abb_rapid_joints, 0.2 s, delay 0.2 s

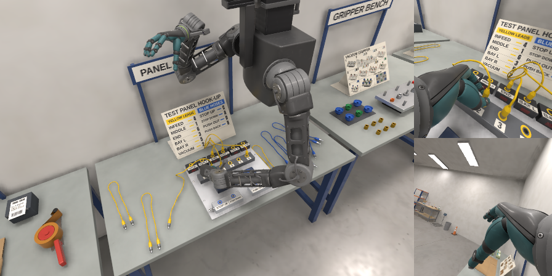R joints 59 12 -35 133 27 -82 47, 440 58 736, 47 60 -65, 63 28 72, 96, tips 15 -12 123, 21 106 124, 4 106 125, -13 107 122. L joints -6 28 -36 91 82 -41 -23, 308 32 74, -41 -59 -70, -82 57 -1, 2, tips 17 -34 124, 16 -58 126, 7 -45 63, -10 -43 55. Torso joints 567. Base. Camera 481 895 1109, -14 -72 -68, -96 27 -9
T_ROB_R: MoveAbsJ [58.5,12.0,-34.7,133.4,27.3,-81.6,47.0], vmax, fine, tool0;
T_ROB_R: g_MoveTo 96.0;
T_ROB_R: Set_thumb [15.0,-12.0,123.1];
T_ROB_R: Set_index [21.1,105.7,124.2];
T_ROB_R: Set_middle [4.0,106.2,125.3];
T_ROB_R: Set_ring [-12.5,106.7,121.6];
T_ROB_L: MoveAbsJ [-5.7,28.4,-36.1,91.0,82.0,-41.3,-23.5], vmax, fine, tool0;
T_ROB_L: g_MoveTo 2.0;
T_ROB_L: Set_thumb [16.8,-34.4,124.2];
T_ROB_L: Set_index [15.8,-57.6,125.6];
T_ROB_L: Set_middle [6.6,-45.2,63.0];
T_ROB_L: Set_ring [-10.2,-43.1,55.4];
Set_torso [567.1];
Set_base [0.0,0.0,0.0];

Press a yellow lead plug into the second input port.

T_ROB_R: MoveAbsJ [58.6,12.0,-34.7,133.4,27.3,-81.7,47.0], vmax, fine, tool0;
T_ROB_L: MoveAbsJ [-5.7,28.4,-36.2,90.9,81.8,-41.3,-23.5], vmax, fine, tool0;
T_ROB_L: g_MoveTo 0.0;
T_ROB_L: Set_thumb [18.0,-64.0,110.0];
T_ROB_L: Set_index [21.8,-26.6,109.6];
T_ROB_L: Set_middle [6.6,-45.2,63.1];
T_ROB_L: Set_ring [-10.2,-42.7,55.6];
Set_base [-0.1,0.0,0.0];
